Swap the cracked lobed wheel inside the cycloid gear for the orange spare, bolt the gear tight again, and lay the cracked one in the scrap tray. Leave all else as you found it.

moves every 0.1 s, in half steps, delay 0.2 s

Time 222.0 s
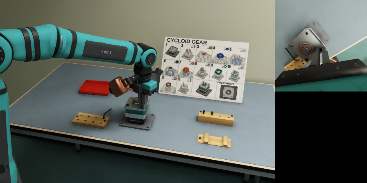C530 R505663505500600499577500436009

R498498499502416501500
R496498498500384500500
R496498498500372500500
R496498498501370498500
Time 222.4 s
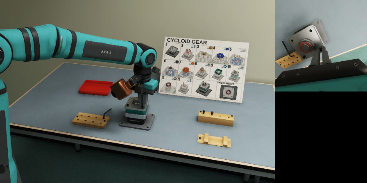C530 R505663506500600500592500461009

R496498498500368500500
R497498497500368500500
R499498497501368498500
R499498497501368498500
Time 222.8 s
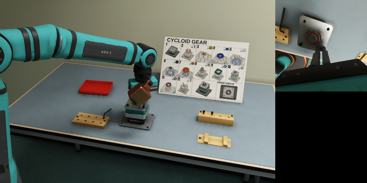C530 R504663506499600500593501537009

R499498497501368498500
R499498497501368498500
R499498497501368498500
R499498497501368498500
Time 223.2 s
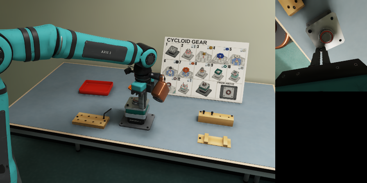C530 R504663506499600500540500591009

R499498497501368498500
R498498499501368498500
R498498499500368500500
R498498499502368501500
